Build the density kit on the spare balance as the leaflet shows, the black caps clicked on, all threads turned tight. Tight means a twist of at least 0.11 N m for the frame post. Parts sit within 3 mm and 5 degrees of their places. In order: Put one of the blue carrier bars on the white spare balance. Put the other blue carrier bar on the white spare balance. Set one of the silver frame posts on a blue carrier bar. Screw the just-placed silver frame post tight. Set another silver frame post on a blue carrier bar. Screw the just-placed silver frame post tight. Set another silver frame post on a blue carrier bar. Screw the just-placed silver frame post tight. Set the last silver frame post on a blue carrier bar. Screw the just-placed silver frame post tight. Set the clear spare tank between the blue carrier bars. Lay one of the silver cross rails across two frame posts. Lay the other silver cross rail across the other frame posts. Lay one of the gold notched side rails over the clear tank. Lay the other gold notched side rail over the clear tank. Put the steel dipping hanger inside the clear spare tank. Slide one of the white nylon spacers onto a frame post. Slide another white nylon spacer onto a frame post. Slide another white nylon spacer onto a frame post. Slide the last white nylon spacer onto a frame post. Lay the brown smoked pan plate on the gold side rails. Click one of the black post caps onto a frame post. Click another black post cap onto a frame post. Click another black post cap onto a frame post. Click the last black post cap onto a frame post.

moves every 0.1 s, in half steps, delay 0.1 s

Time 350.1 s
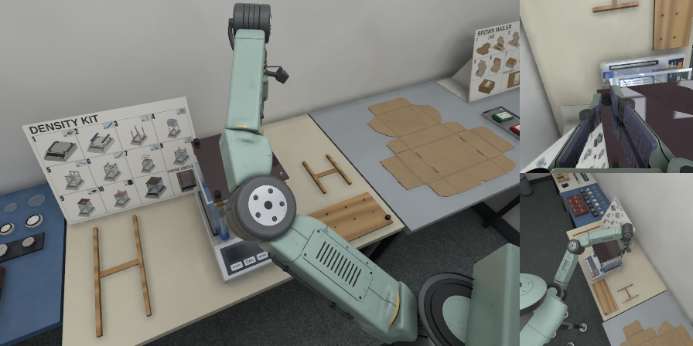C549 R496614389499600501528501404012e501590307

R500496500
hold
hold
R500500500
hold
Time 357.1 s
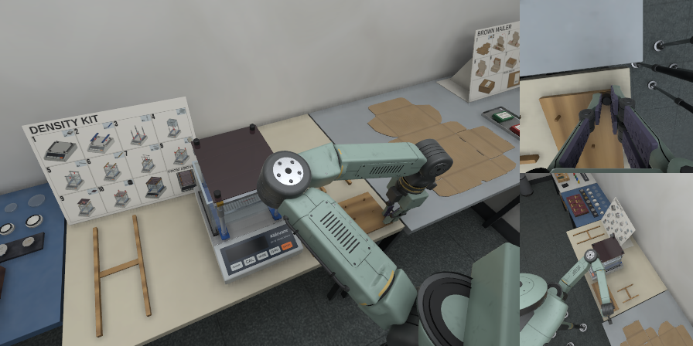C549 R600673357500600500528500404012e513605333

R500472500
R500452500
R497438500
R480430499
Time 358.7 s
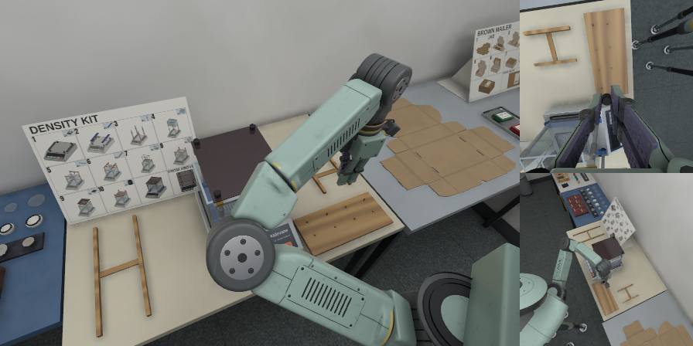C549 R550620352501600500528500404012e493594292

R400448493e500480443
R398460492e503480443
R394470491e502486447
R407484491e499496460
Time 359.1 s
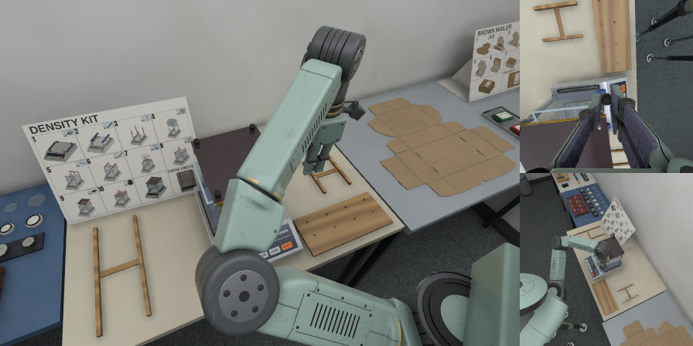C549 R524608350501600500528500404012e493589276

R423496493e500500469
R447506495e498504480
R471510497e496506489
R490508500
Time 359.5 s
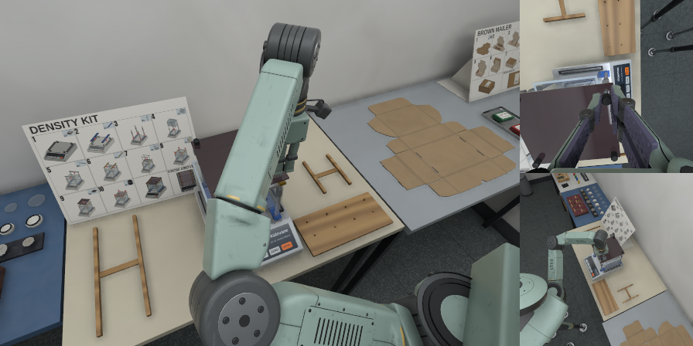C549 R513608349500600500528500404012e493590272

R497504500
hold
hold
R504502501
R507504504
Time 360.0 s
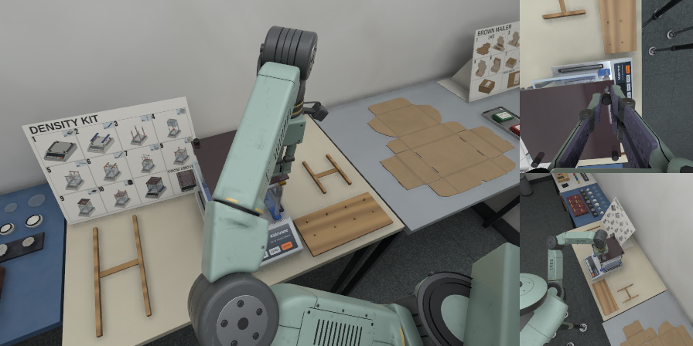C549 R512609349500600500528500404012e492590271

R507506504
R506506502
R504504501
R503504500
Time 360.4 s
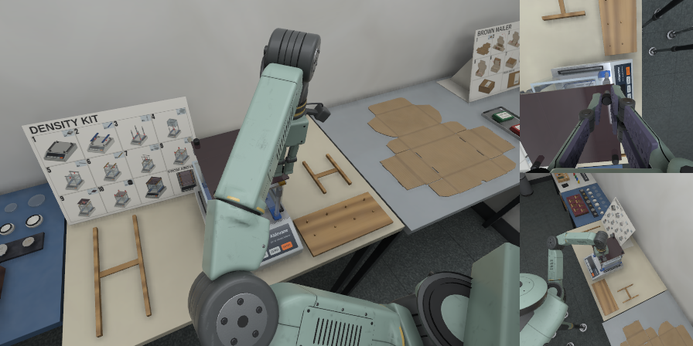C549 R513610349500600500528500404012e492590271

R500506500
R500508500
R500508500
R500506500
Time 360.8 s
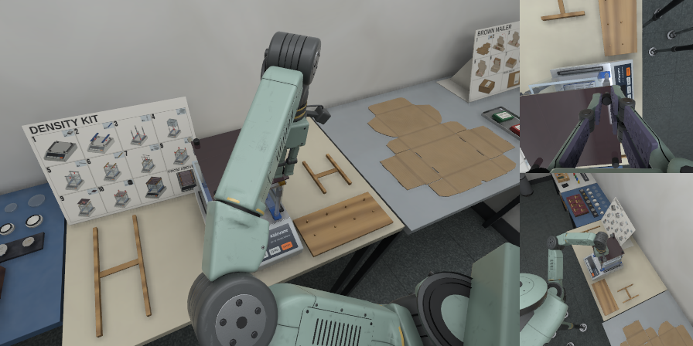C549 R514612349500600500528500404012e492591271

hold
hold
hold
R500502500
R500504500
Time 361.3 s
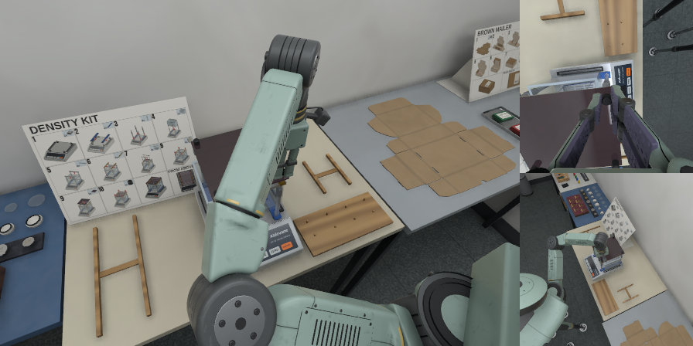C549 R513613349500600500528500404012e492591271

R500504500
R500506500
R500508500
R500510500
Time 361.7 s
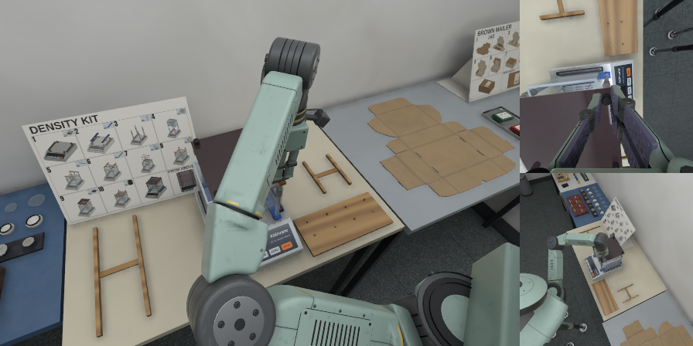C549 R514614349500600500528500404012e491592271

R500512500
R500516500498500499500
R499518502
R500520500e502498491
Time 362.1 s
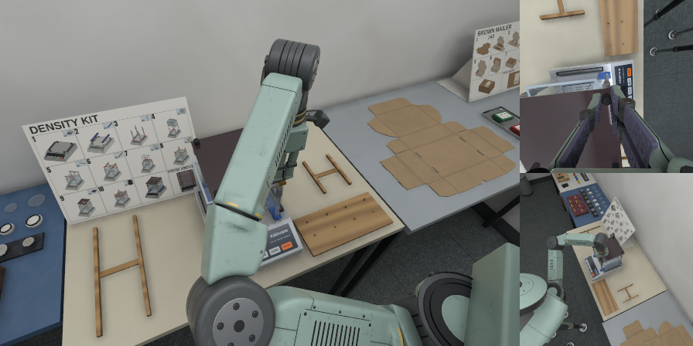C549 R514614349500600500528500404012e491592271

R500524500e507488485
Re507488485
R499524502
hold
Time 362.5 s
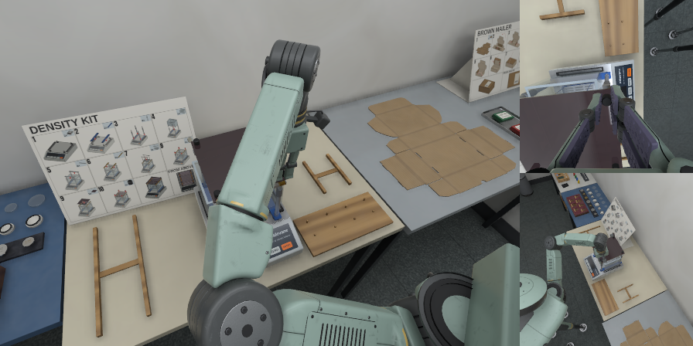C549 R514614349500600501528501404012e493589269

R500524500
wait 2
R499510502
R499498502
R500496500
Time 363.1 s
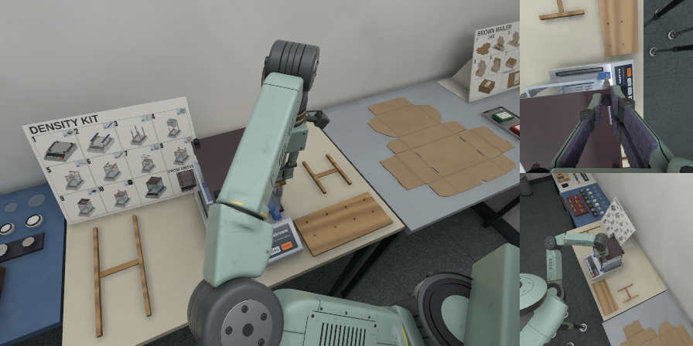C549 R514614349500600500528500404012e493589269

hold
hold
R500500500
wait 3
R500500500500500500514
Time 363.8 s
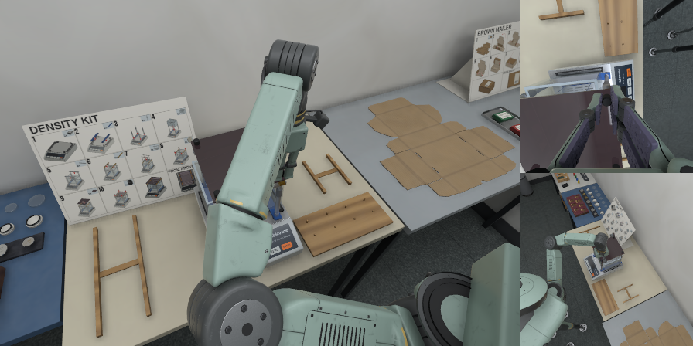C549 R514614349500600500528500404012e493589269

hold
hold
hold
hold
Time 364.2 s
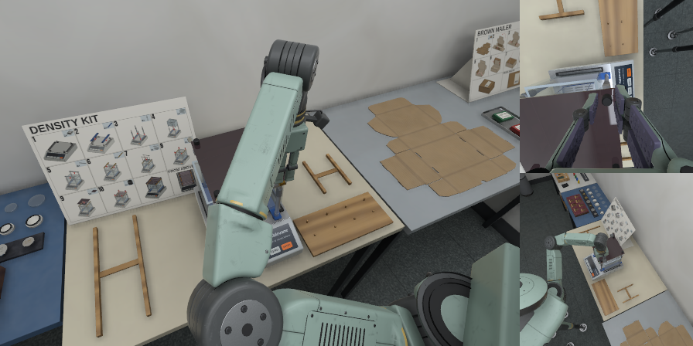C549 R514614349500600500528500404026e493589269

hold
R500496500
R500484500
R503474497500500500534
R511472486
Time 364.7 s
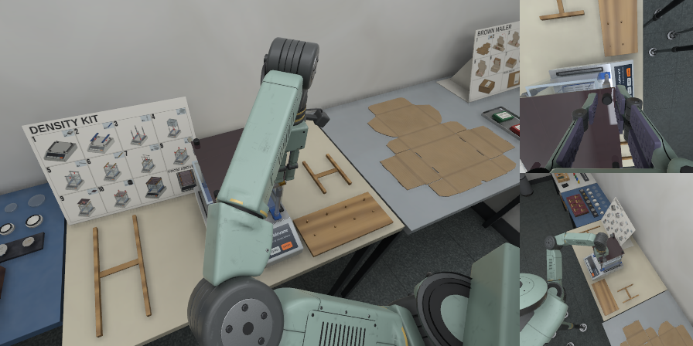C549 R513613349500600500528500404026e493588269

R521476471
R538484451
R552492434
R557496425
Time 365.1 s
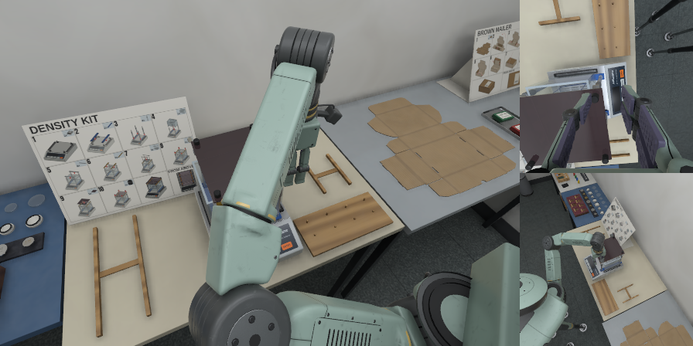C549 R518608343500600500528500404049e495586265

R558496423
R552496434
R543498445
R530500460
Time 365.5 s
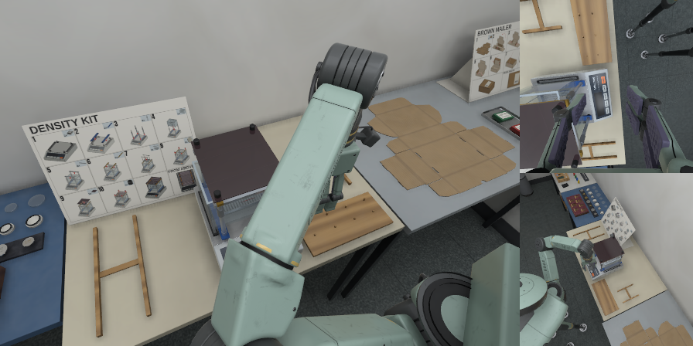C549 R532606326499600501528501404060e497586252

R516500477
R506500492
hold
R500500500
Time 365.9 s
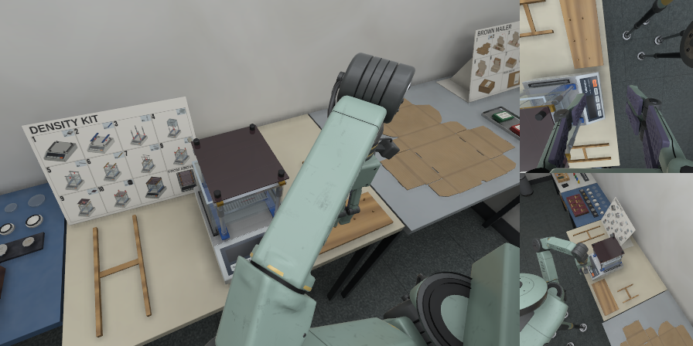C549 R535606321500600500528500404060e497586250

hold
hold
hold
hold
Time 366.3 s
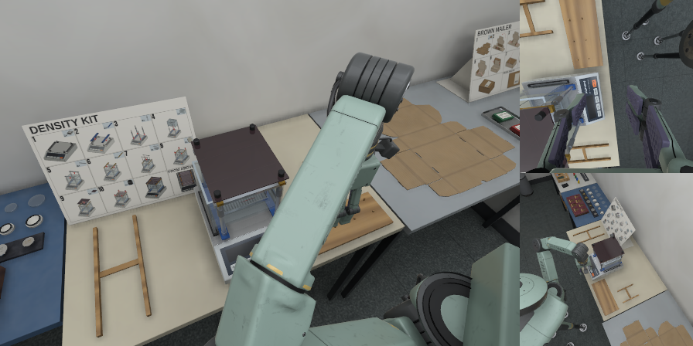C549 R535606321500600500528500404060e497586250

hold
hold
hold
hold
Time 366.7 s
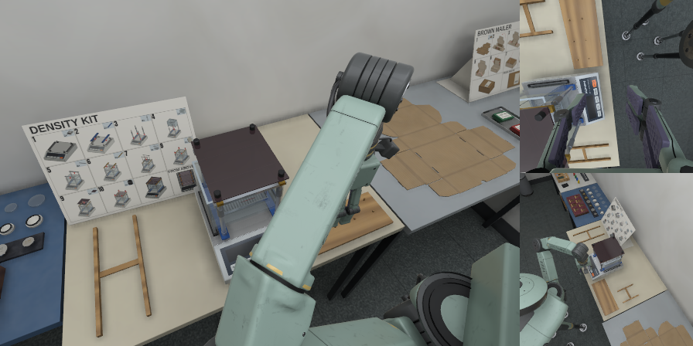C549 R535606321500600500528500404060e497586250

done
